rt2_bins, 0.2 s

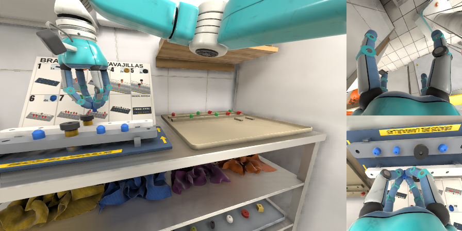R 489 -52 110, 13 -6 -99, 91 40 9, 11, tips 0 -11 123, 12 0 123, 0 14 123, -12 0 123. L 295 341 126, -1 0 -100, 0 -100 0, 126, tips 0 73 123, 73 0 123, 0 -73 123, -73 0 123. Base. Head -34 12. Camera 155 -52 136, 81 -55 -20, -56 -83 0

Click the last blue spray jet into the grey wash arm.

0 127 158 126 128 133 124 255 128 128 128 128 128 128 128 128 128 128 128 128 128 128 128 128 128 128 0 128 128 128 128 128 128 128 128 128 128 128 128 128 128 128 128 128
